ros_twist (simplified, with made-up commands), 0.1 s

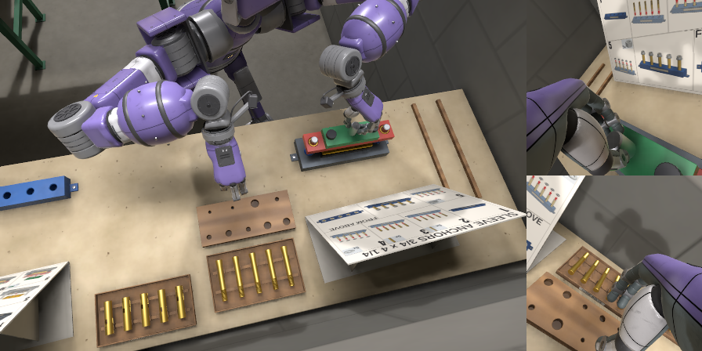R 452 -243 205, 0 0 -100, 94 -35 0, 46, tips 15 17 124, 24 77 125, 6 78 125, -10 41 66. L 493 115 159, 0 0 -100, -82 -57 0, 18, tips 16 -30 124, 24 -63 125, 6 -63 124, -11 -43 56. Base. Camera 657 -340 920, -23 21 -95, 56 82 4

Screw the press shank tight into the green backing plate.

right_twist: {linear: {x: 0.000, y: 0.000, z: 0.000}, angular: {x: 0.00, y: 0.00, z: 0.00}}
right_gripper: {position: 0.046}
right_thumb: {thumb_x: 0.000, thumb_y: 0.000, thumb_z: 0.000}
right_index: {index_x: 0.000, index_y: 0.000, index_z: 0.000}
right_middle: {middle_x: 0.000, middle_y: 0.000, middle_z: 0.000}
right_ring: {ring_x: 0.000, ring_y: 0.000, ring_z: 0.000}
left_twist: {linear: {x: -0.004, y: 0.002, z: 0.001}, angular: {x: -0.03, y: -0.01, z: -1.22}}
left_gripper: {position: 0.003}
left_thumb: {thumb_x: 0.000, thumb_y: 0.000, thumb_z: 0.000}
left_index: {index_x: 0.000, index_y: 0.000, index_z: 0.000}
left_middle: {middle_x: 0.000, middle_y: 0.000, middle_z: 0.000}
left_ring: {ring_x: 0.000, ring_y: 0.000, ring_z: 0.000}
cmd_vel: {linear: {x: 0.000, y: 0.000}, angular: {z: 0.00}}
